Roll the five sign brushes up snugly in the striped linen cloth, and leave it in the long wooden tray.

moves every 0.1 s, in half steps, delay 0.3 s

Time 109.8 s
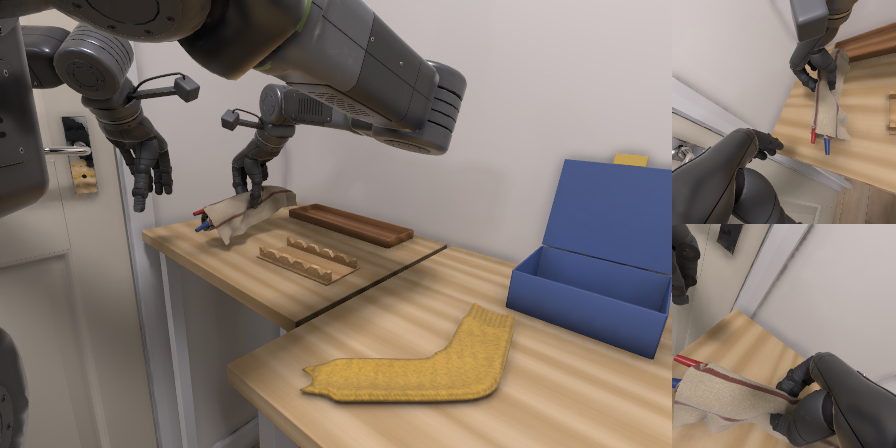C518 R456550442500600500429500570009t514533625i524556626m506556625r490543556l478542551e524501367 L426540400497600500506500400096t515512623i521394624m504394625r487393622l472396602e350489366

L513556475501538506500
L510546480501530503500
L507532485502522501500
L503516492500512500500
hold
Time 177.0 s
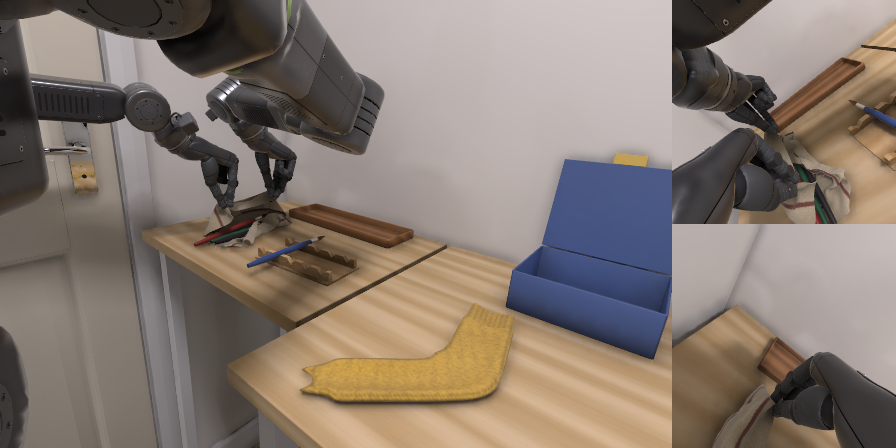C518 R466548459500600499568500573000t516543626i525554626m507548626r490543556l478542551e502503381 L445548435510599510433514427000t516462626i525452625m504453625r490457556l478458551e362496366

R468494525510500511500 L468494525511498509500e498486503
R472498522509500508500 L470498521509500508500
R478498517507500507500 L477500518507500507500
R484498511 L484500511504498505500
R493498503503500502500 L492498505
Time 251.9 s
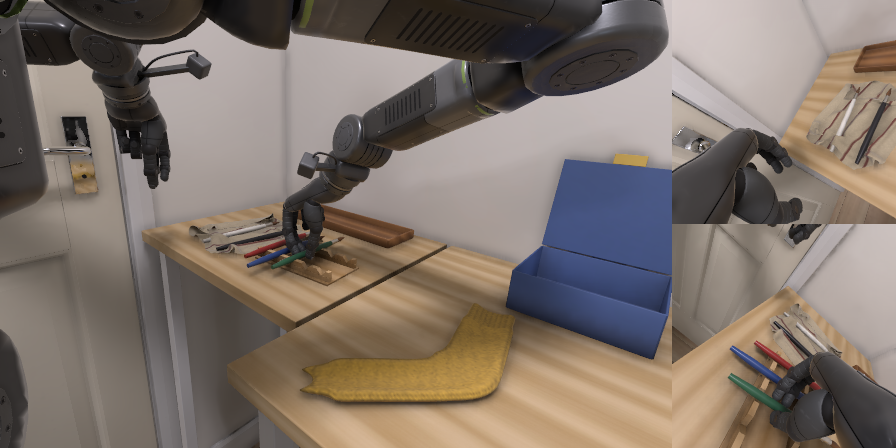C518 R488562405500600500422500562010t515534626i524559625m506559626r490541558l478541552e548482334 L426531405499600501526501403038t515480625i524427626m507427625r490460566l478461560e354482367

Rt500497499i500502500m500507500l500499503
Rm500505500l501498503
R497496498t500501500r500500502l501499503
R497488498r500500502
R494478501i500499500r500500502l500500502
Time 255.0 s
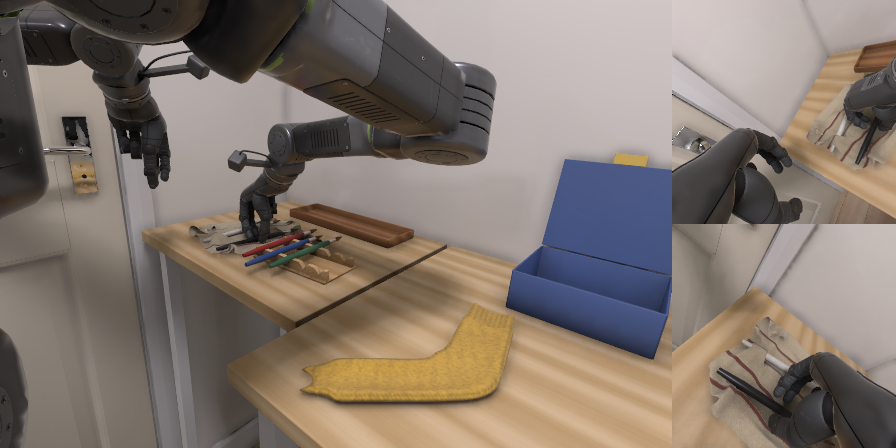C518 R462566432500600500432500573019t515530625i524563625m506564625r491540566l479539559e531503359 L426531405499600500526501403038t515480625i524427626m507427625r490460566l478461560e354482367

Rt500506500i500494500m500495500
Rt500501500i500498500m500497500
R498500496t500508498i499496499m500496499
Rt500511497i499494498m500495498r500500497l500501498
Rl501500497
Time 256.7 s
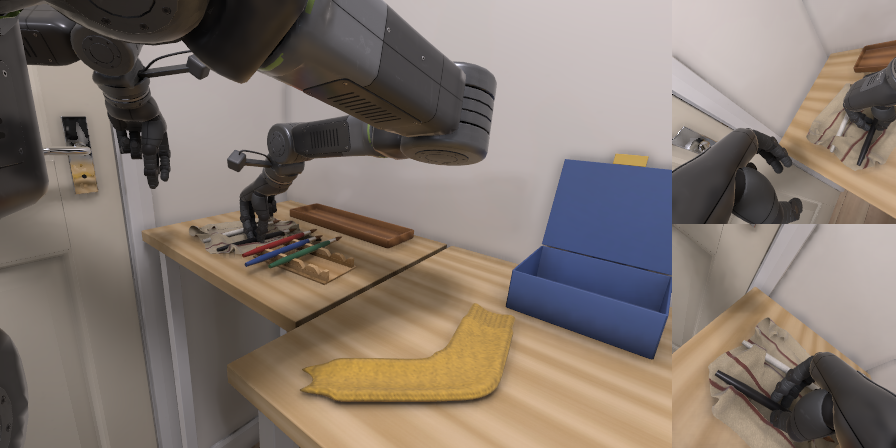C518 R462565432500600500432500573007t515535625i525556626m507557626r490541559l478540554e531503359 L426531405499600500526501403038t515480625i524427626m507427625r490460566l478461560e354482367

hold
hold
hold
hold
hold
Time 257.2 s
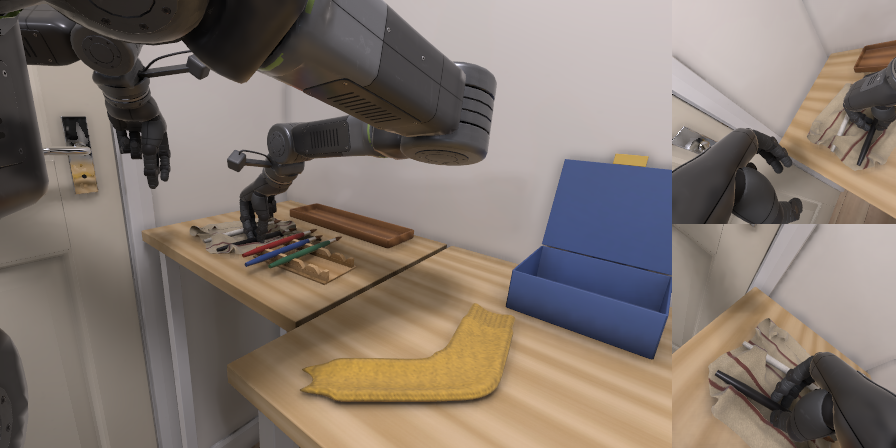C518 R462565432500600500432500573007t515535625i525556626m507557626r490541559l478540554e531503359 L426531405499600500526501403038t515480625i524427626m507427625r490460566l478461560e354482367

hold
hold
hold
R499496497
R499488497
R502474497
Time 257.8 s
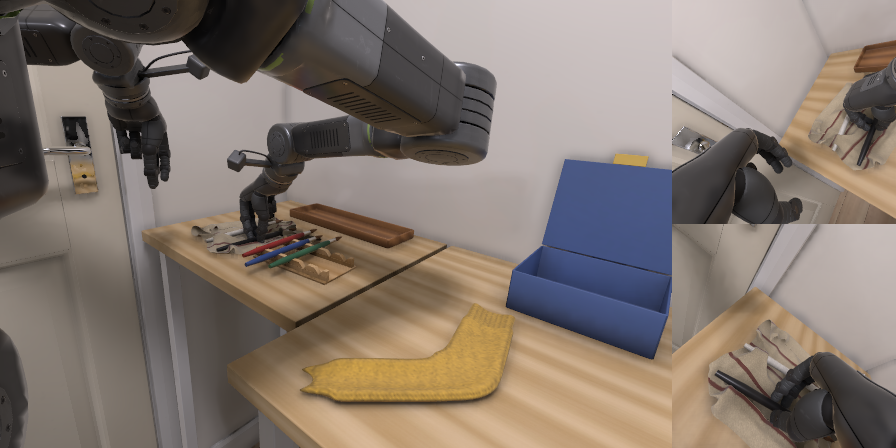C518 R462565432500600500432500573007t515535625i525556626m507557626r490541559l478540554e531503359 L426531405499600500526501403038t515480625i524427626m507427625r490460566l478461560e354482367

R504460493
R514452485500498500500
R523452474500496500500
R542462460500494500500
R557474446500490500500
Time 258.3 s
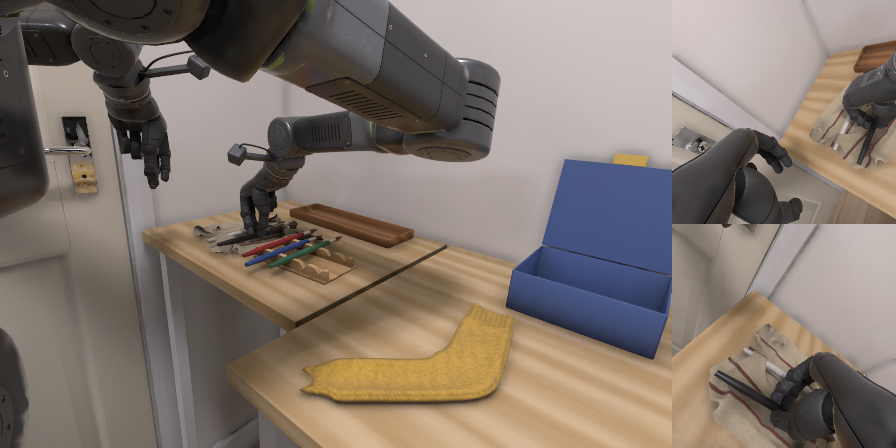C518 R462562432500600500432500573007t515535625i525556626m507557626r490541559l478540554e532501358 L426531405499600500526501403038t515480625i524427626m507427625r490460566l478461560e354482367

R568486437500488500500
R573490433500488500500
R575496429500490500500
R576502432500492500500
R572508434498494499500
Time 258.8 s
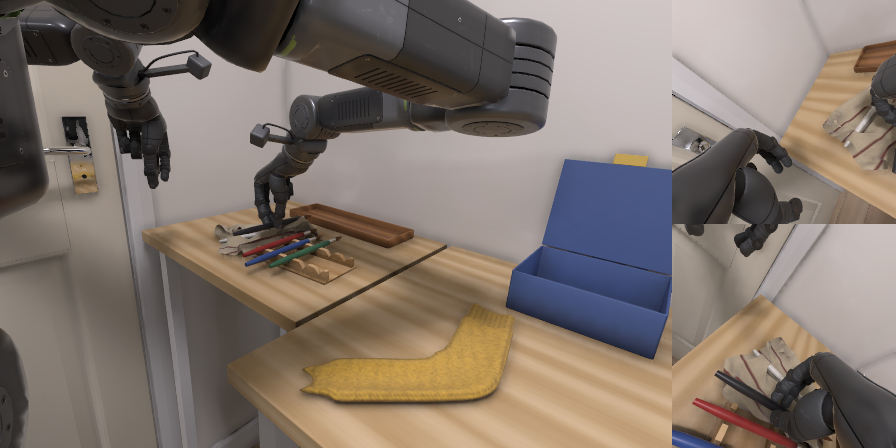C518 R473554422500600500427500569007t515535625i525556626m507557626r490541559l478540554e541493348 L426531405499600500526501403038t515480625i524427626m507427625r490460566l478461560e354482367

R566512440498496499500
R551510452
R535508467
R516504482
hold
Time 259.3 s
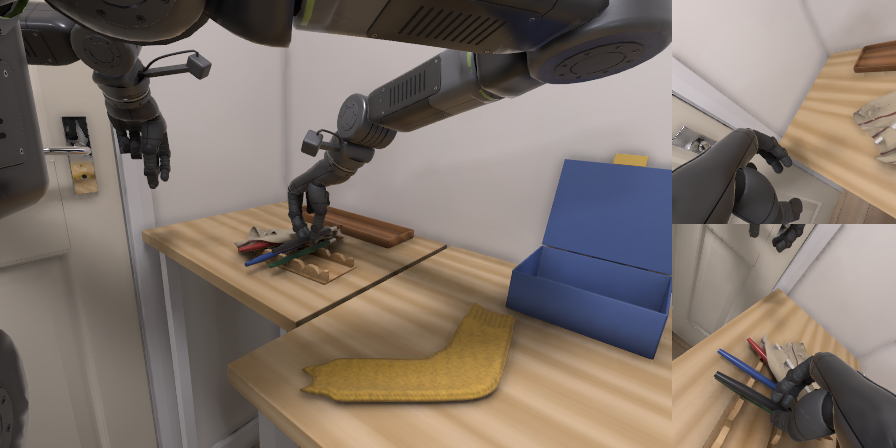C518 R491555406500600500423500564007t515535625i525556626m507557626r490541559l478540554e549479331 L426531405499600500526501403038t515480625i524427626m507427625r490460566l478461560e354482367

hold
hold
hold
hold
R497498501
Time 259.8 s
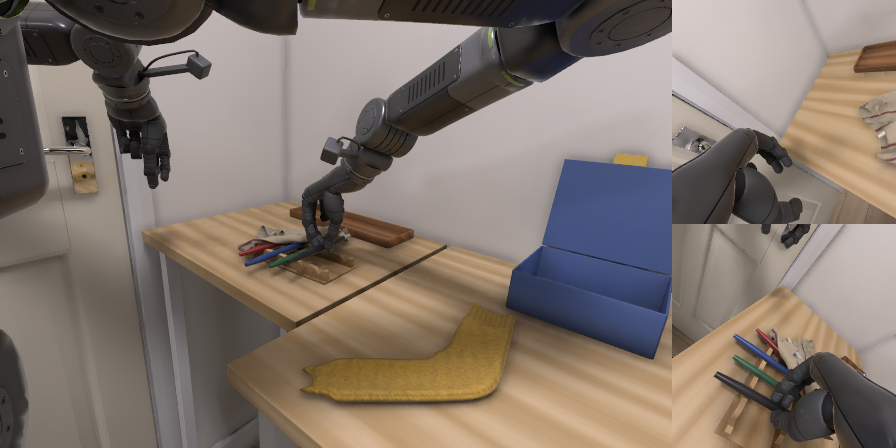C518 R496557402500600500423500564007t514535625i525556626m507557626r490541559l478540554e550475328 L426531405499600500526501403038t515480625i524427626m507427625r490460566l478461560e354482367

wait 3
R497508498500502500500
R496518500500506500500
R496526500500508500500
R496524500500508500500t501508498i499497499m499496498r500501500
R496516500t500503500i500499500m500499500
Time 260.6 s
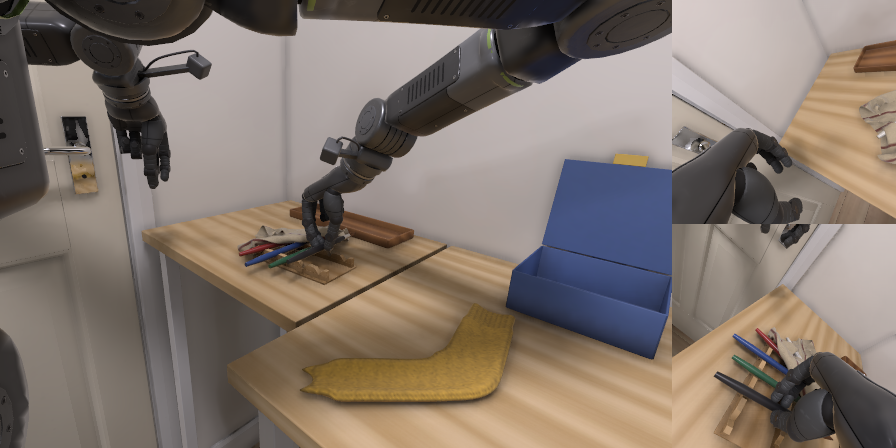C518 R496557402500600500423500564007t514535625i525556626m507557626r490541559l478540554e550475328 L426531405499600500526501403038t515480625i524427626m507427625r490460566l478461560e354482367

Rt500499500i500501500m500501500r500499500
Rt500498500m500501500r500499500
Rt500497500i500501500m500502500
Rt500497500i500502500m500502500
Rt500495499i500506499m500505499r500500501l500500501
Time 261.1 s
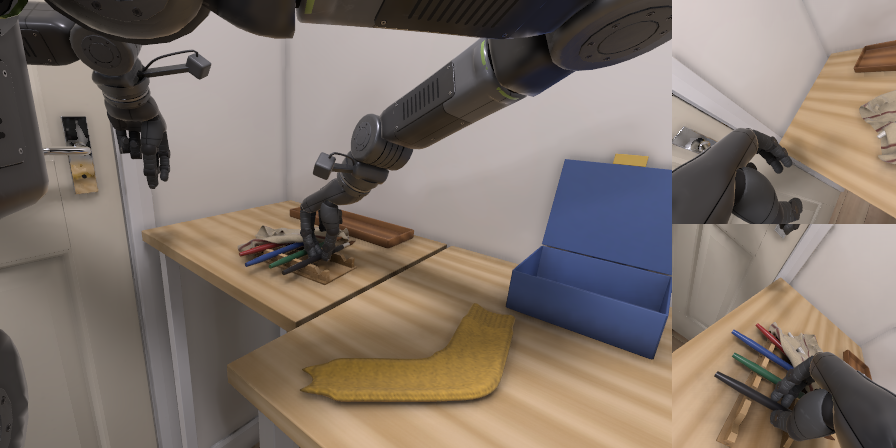C518 R495562403500600500426500568008t514535626i525557626m507558627r490541559l478540554e550477329 L426531405500600500526501403038t515480625i524427626m507427625r490460566l478461560e354482367

Ri500509499m500507499r500500502l500500502
R498498499t501498499i499505499m500507499r500499503
Rt501500500r500499503l500500502
R498496499i499499500r500499503
R498488499t500501500m499502500l500500502
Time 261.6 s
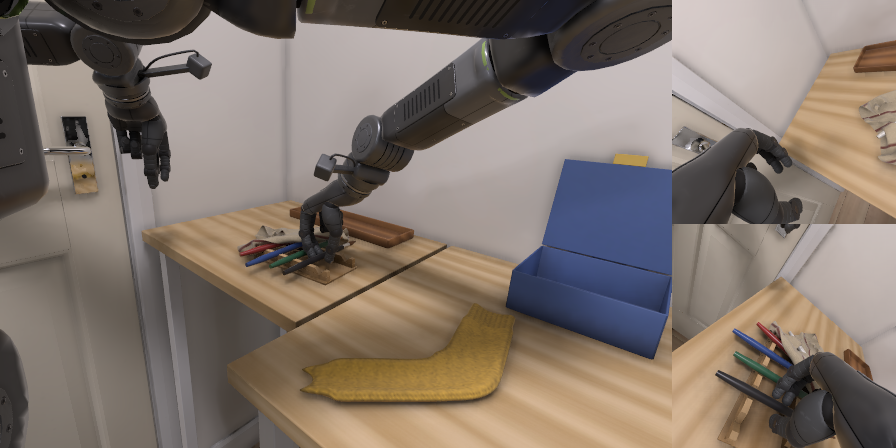C518 R496562402500600500426500568018t514529625i525563625m507562625r490540560l478540555e550477329 L426531405499600501526501403038t515480625i524427626m507427625r490460566l478461560e354482367

R497478501500502500500r500501503l501499503
R493462507500508500500m500498500r500501502
R485452516500516500500t500499500i500501500m500498501
R471454534500530500500
R461462551500544500500t500498500i500502500m500501500
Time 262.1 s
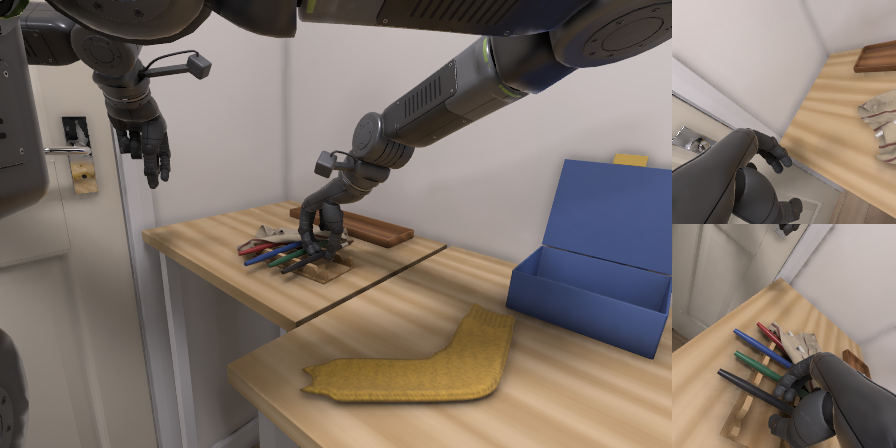C518 R496561402500600500427500568022t515529625i524564625m506567625r490539564l478540558e550476329 L426531405499600500526501403038t515480625i524427626m507427625r490460566l478461560e354482367

R451470566500558500500
R445474576500570500500t500498500
R443480580501574498500i500501500m500501500e461570584
R442488581503576499500
R440500576503574499500
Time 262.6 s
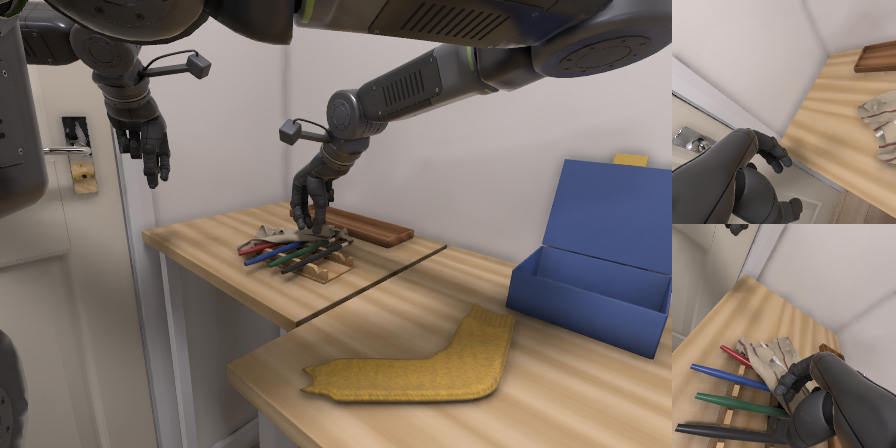C518 R489551412500600499449501586024t515528625i524566625m506566625r490540566l479539559e549480333 L426531405499600501526501403038t515480625i524427626m507427625r490460566l478461560e354482367

R439516570500574500500
R442524565500570500500
R446528560501568498500
R457524546501554498500
R468516532501538498500
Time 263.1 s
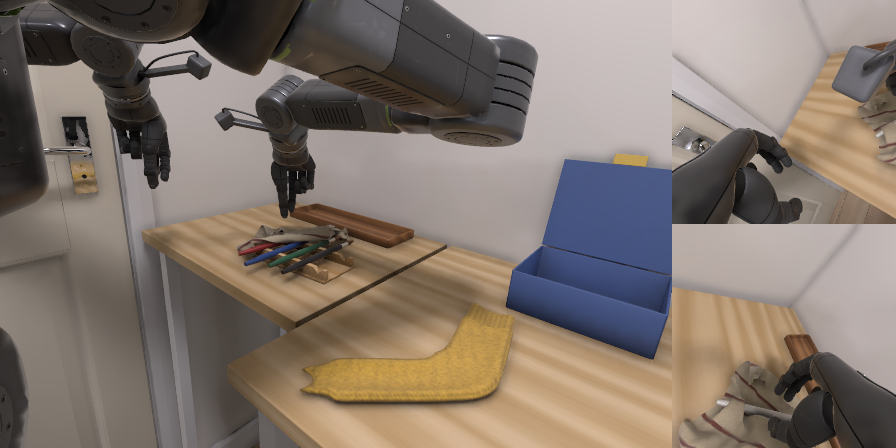C518 R476550431500600500508500600026t515527625i524567625m506567625r490540566l479539559e535499355 L426531405499600500526501403038t515480625i524427626m507427625r490460566l478461560e354482367

R483508515498520499500
hold
hold
hold
hold
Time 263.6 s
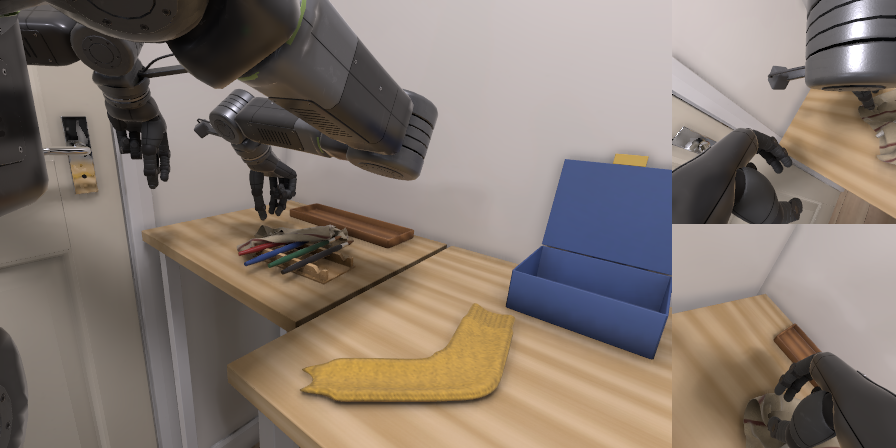C518 R466555442500600500546500589026t515527625i524567625m506567625r490540566l479539559e517509369 L426531405500600500526501403038t515480625i524427626m507427625r490460566l478461560e354482367

R499516497
R499536497e500508496
R502548497e499512494
R501544498e499512494
R499528497
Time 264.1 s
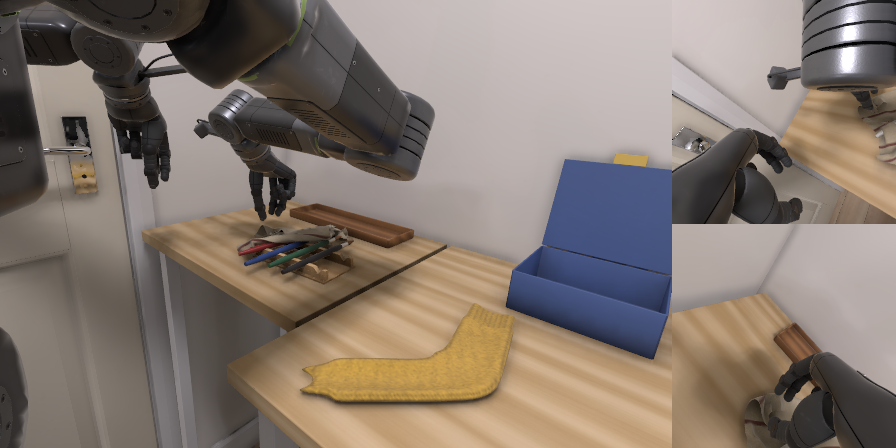C518 R466556442500600500547500589026t515527625i524567625m506567625r490540566l479539559e516509369 L426531405499600500526501403038t515480625i524427626m507427625r490460566l478461560e354482367

hold
R499498497
Rt500504500i500498500m500498500
Rt500506500i500495500m500495500
hold
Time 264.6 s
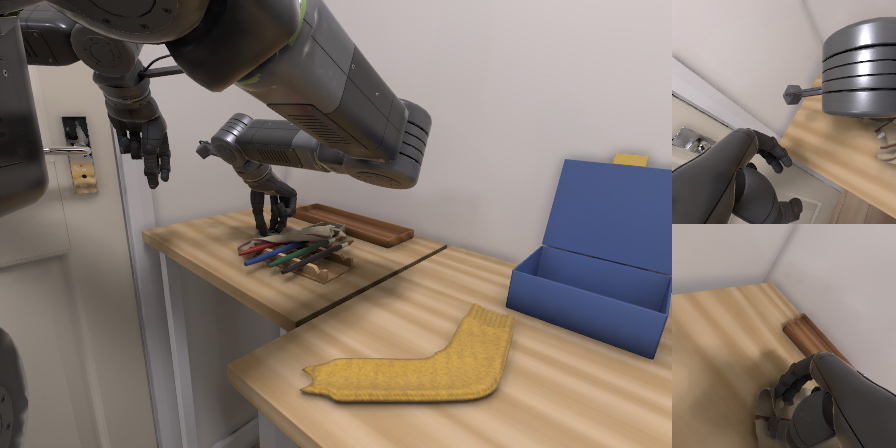C518 R467565442500600499546501589026t515527625i524567625m506567625r490540566l479539559e516512369 L426531405499600500526501403038t515480625i524427626m507427625r490460566l478461560e354482367

Rt500505500i500495500m500495500
Rt500505500i500495500m500495500
Rt500505500i500495500m500495500
Rt500505500i500495500m500495500
Rt500505500i500495500m500495500
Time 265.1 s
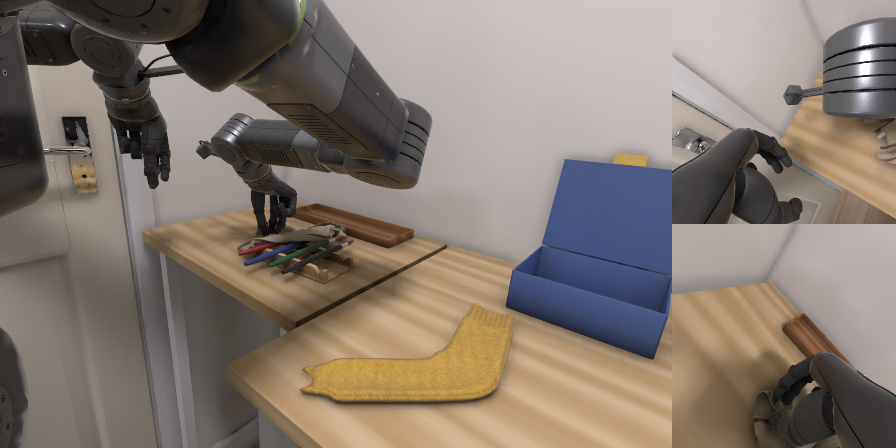C518 R467565442500600499546500589013t515533625i524561625m506561625r490540566l479539559e516512368 L426531405499600500526501403038t515480625i524427626m507427625r490460566l478461560e354482367

Rt500505500i500495500m500495500
Rt500506500i500494500m500495500
Rt500507500i500494500m500495500
Rt500507499i500493498m500494499
Rt500505499m500493499
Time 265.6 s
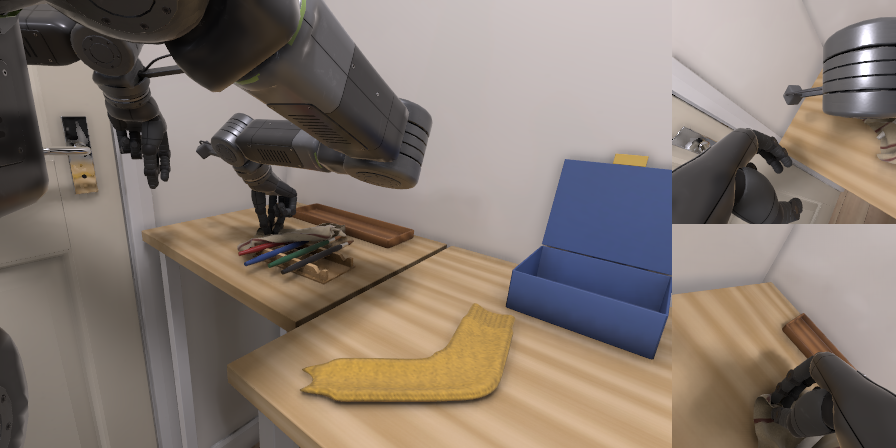C518 R467565442500600499546500589000t515539625i524554626m506554626r490540566l479539559e516512368 L426531405499600500526501403038t515480625i524427626m507427625r490460566l478461560e354482367

Rt501512496i498494498m500493497
Rt502520494i497493498m499491496r500500497l500500498
Rt502525492i497492497m499490494l501500497
Rr500500497
Rr500500497l501501497
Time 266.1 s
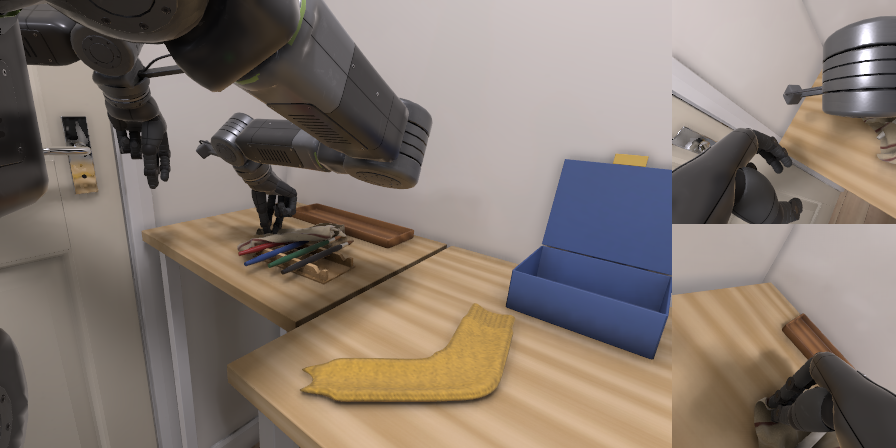C518 R467565442500600500546500589000t514538626i524548625m507551627r490540566l479539559e516512368 L426531405499600500526501403038t515480625i524427626m507427625r490460566l478461560e354482367

Rr500500497
R498498499l500500498
Rr500500497l500500498
Rl500500498
R497496498r500501497l500501498
R496494500l500501498
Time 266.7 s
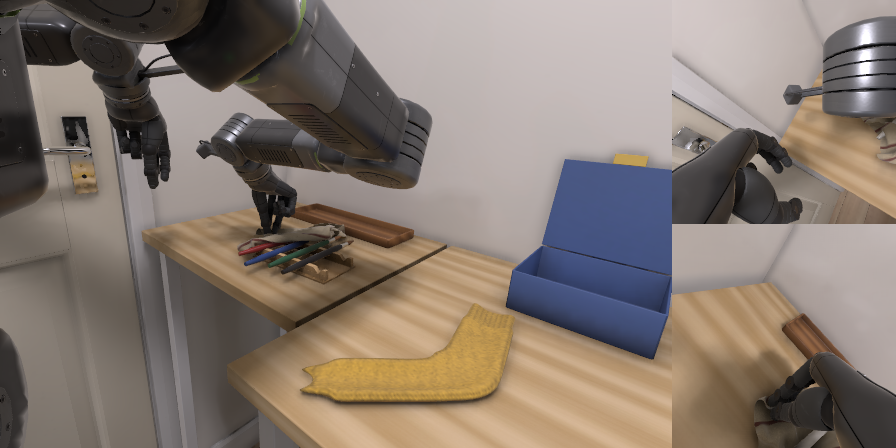C518 R467565442500600499547500589000t515539626i525548625m509552627r490540560l479540555e516512368 L426531405499600500526501403038t515480625i524427626m507427625r490460566l478461560e354482367

R491488504502498501500
R487482506503494499500r499501499l500501499
R482476505501492498500
R481474507500492500500r499502499
R479474508500492500500
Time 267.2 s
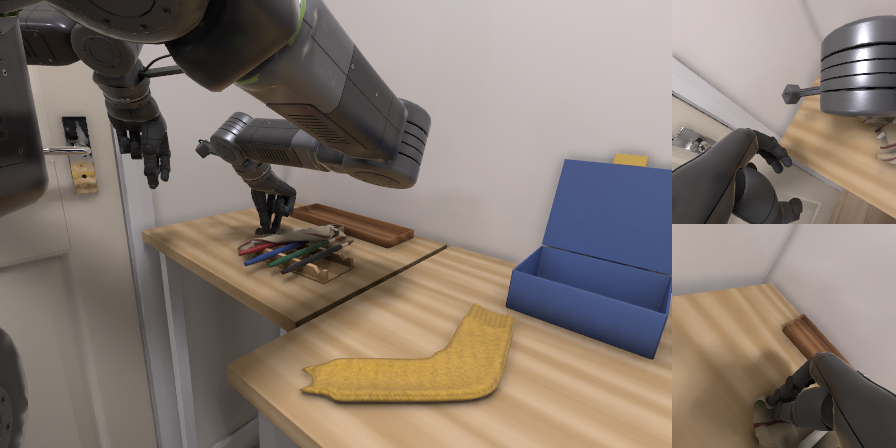C518 R466564442500600500546500589000t516539626i525548625m509552627r490541557l479541552e515511369 L426531405499600500526501403038t515480625i524427626m507427625r490460566l478461560e354482367

R477476509500490500500
R475480513500488500500
R473484516500486500500
R469488516500484500500
R465490518500482500500
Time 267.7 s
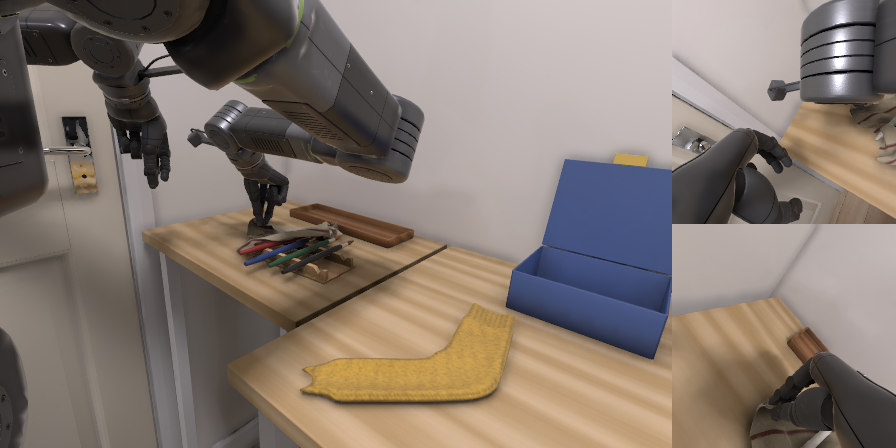C518 R462559444500600500540500592000t516539626i525548625m509552627r490543556l478542551e513510371 L426531405499600500526501403038t515480625i524427626m507427625r490460566l478461560e354482367

R465492518500480500500
R465492518502480501500
R465492518502480501500
R465492518502480501500
R465492518500480500500
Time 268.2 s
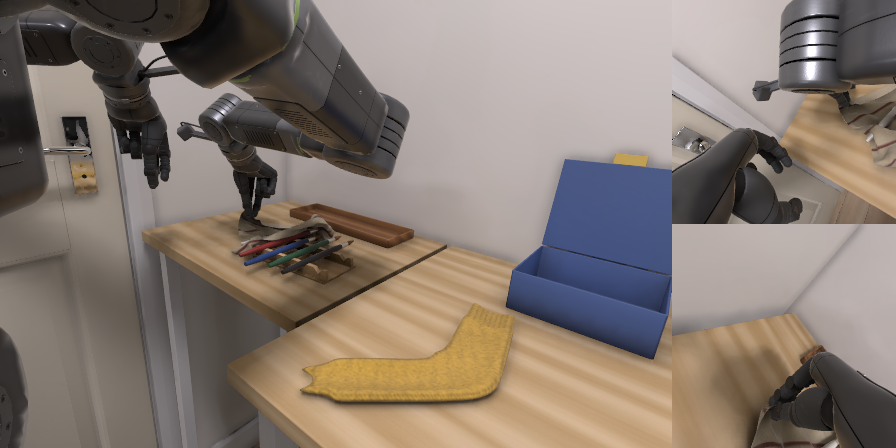C518 R454557449500600499527501596000t516539626i525548625m509552627r490543556l478542551e509509374 L426531405499600500526501403038t515480625i524427626m507427625r490460566l478461560e354482367

R469492516501482498500
R473492513501486498500
R479494511502490501500
R487496506502494501500
hold
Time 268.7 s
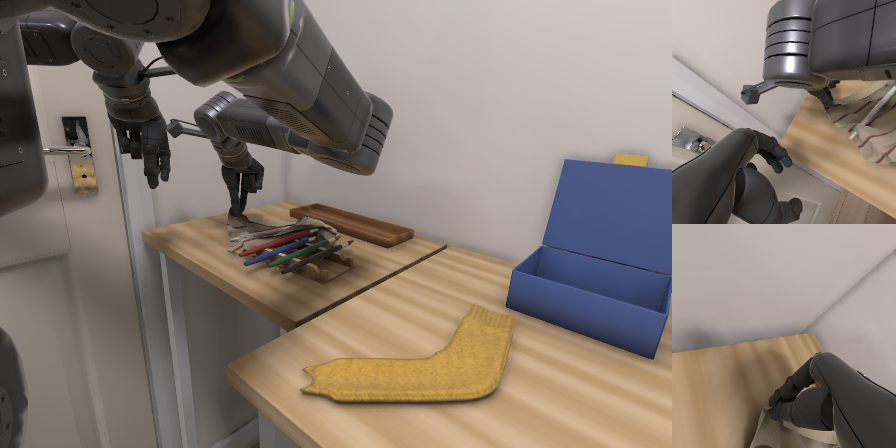C518 R446556454500600500510500599000t516539626i525548625m509552627r490543556l478542551e504509377 L426531405499600500526501403038t515480625i524427626m507427625r490460566l478461560e354482367

hold
R499498497500500500500
hold
hold
hold
hold
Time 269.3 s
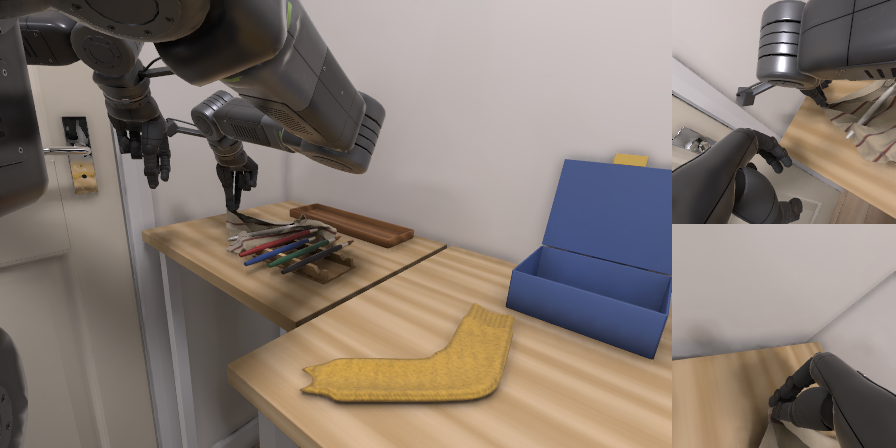C518 R444555456500600500505500600000t516540626i525548625m509552627r490543556l478542551e502509378 L426531405499600500526501403038t515480625i524427626m507427625r490460566l478461560e354482367

R494496498500498500500
R488496500500496500500
R480498502500494500500
R473500502500492500500
R467498503500488500500e481494512
R465498504500488500500
R466498505501488498500
R466500505500488500500
